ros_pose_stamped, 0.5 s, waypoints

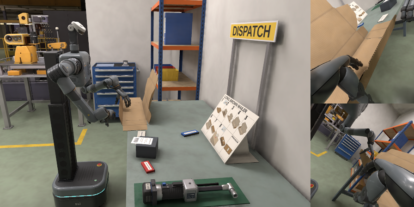R 313 -290 886, 9 42 -90, 19 88 43, 52, tips 17 13 124, 27 81 125, 6 81 124, -16 81 121. L 394 41 902, -7 0 -100, -86 50 6, 96, tips 17 13 122, 29 -106 123, 6 -107 125, -18 -107 121. Base. Camera 497 -1813 1522, 10 94 -31, 100 -10 1
right_pose: {position: {x: 0.3130, y: -0.2900, z: 0.8862}, orientation: {x: 0.104, y: 0.970, z: 0.218, w: 0.024}}
right_gripper: {position: 0.0516}
right_thumb: {thumb_x: 0.0166, thumb_y: 0.0127, thumb_z: 0.1236}
right_index: {index_x: 0.0266, index_y: 0.0806, index_z: 0.1247}
right_middle: {middle_x: 0.0056, middle_y: 0.0809, middle_z: 0.1243}
right_ring: {ring_x: -0.0157, ring_y: 0.0814, ring_z: 0.1214}
left_pose: {position: {x: 0.3938, y: 0.0410, z: 0.9017}, orientation: {x: 0.498, y: -0.866, z: -0.015, w: 0.030}}
left_gripper: {position: 0.0960}
left_thumb: {thumb_x: 0.0167, thumb_y: 0.0131, thumb_z: 0.1218}
left_index: {index_x: 0.0290, index_y: -0.1058, index_z: 0.1234}
left_middle: {middle_x: 0.0056, middle_y: -0.1071, middle_z: 0.1249}
left_ring: {ring_x: -0.0179, ring_y: -0.1065, ring_z: 0.1213}
base: {forward: 0.0000, left: 0.0000, turn_left: 0.000}

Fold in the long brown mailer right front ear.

right_pose: {position: {x: 0.3189, y: -0.3009, z: 0.8883}, orientation: {x: 0.081, y: 0.975, z: 0.209, w: 0.016}}
right_thumb: {thumb_x: 0.0167, thumb_y: 0.0122, thumb_z: 0.1236}
right_index: {index_x: 0.0268, index_y: 0.0812, index_z: 0.1247}
right_middle: {middle_x: 0.0056, middle_y: 0.0814, middle_z: 0.1244}
right_ring: {ring_x: -0.0158, ring_y: 0.0809, ring_z: 0.1214}
left_pose: {position: {x: 0.4038, y: 0.0422, z: 0.8603}, orientation: {x: 0.498, y: -0.866, z: -0.015, w: 0.030}}
left_thumb: {thumb_x: 0.0168, thumb_y: 0.0129, thumb_z: 0.1221}
left_index: {index_x: 0.0289, index_y: -0.1058, index_z: 0.1235}
left_middle: {middle_x: 0.0056, middle_y: -0.1068, middle_z: 0.1246}
left_ring: {ring_x: -0.0181, ring_y: -0.1067, ring_z: 0.1212}
